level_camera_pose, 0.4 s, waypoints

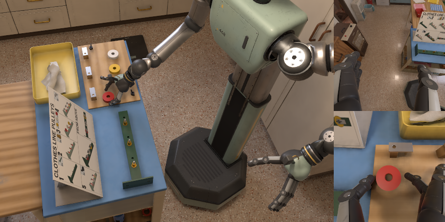R -192 1403 1022, -64 75 -17, -32 -6 95, 70, tips 0 -45 145, 23 101 131, 0 43 146, -23 103 129. L 357 964 398, -68 68 -28, -32 7 94, 126, tips 0 76 145, 23 -74 147, 0 -74 147, -23 -74 147. Base. Camera 1431, 6 83 56, 100 -7 0
R452851506436575483468494595070t500500500i500500500m500500500r500500500 L589741349432568472468507594126t500500500i500500500m500500500r500500500 B500500500

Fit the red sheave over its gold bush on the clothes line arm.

R452851506436575483468494595055t500508500i500502499m500492500 L589741349432568472468508594126
